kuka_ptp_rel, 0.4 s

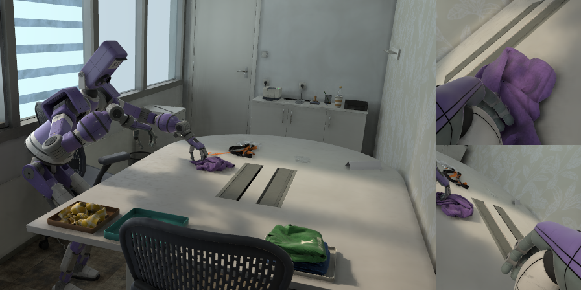R joints 67 62 -10 119 83 -73 -3, 507 -240 242, 19 15 -97, 75 62 24, 28, tips 15 25 124, 21 68 126, 4 68 125, -12 69 122. L joints 78 56 -52 83 64 -44 4, 625 316 18, 9 -3 -100, -95 30 -9, 40, tips 15 -19 124, 21 -75 125, 4 -74 125, -13 -75 122. Torso joints 332. Base. Camera 1195 -2109 782, -18 95 -26, 98 20 6

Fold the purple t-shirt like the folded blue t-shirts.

R: GRIP(28.4)
L: PTP_REL {A1 0.08, A2 -0.05, A3 0.01, A4 -0.05, A5 0.01, A6 -0.07, A7 -0.02}
L: GRIP(31.2)
L: SET_thumb({thumb_x -0.3, thumb_y -3.9, thumb_z -0.8})
L: SET_index({index_x -0.1, index_y 5.7, index_z -0.2})
L: SET_middle({middle_x 0.5, middle_y 3.8, middle_z -0.5})
L: SET_ring({ring_x 0.0, ring_y 5.9, ring_z 0.0})
